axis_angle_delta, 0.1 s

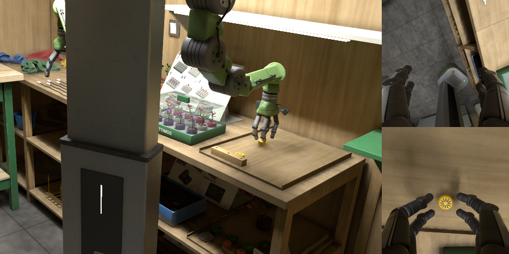R 489 -352 890, 0 0 -100, -94 35 0, 45, tips 19 -31 147, 18 30 147, -18 30 146, -18 -30 146. L 333 461 1059, 0 0 -100, 64 -77 0, 126, tips 18 74 147, 18 -74 147, -18 -74 147, -18 74 147. Base. Camera -1144 -560 1473, 90 29 -33, 33 -94 8

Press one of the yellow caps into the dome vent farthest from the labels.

right position: 0.1 0.1 -0.1; gripper: 4.5; thumb: 0.0 0.0 0.0; index: 0.0 0.0 0.0; middle: 0.0 0.0 0.0; ring: 0.0 0.0 0.0
left position: 0.0 0.0 0.0
base: 0.0 0.0 0.0
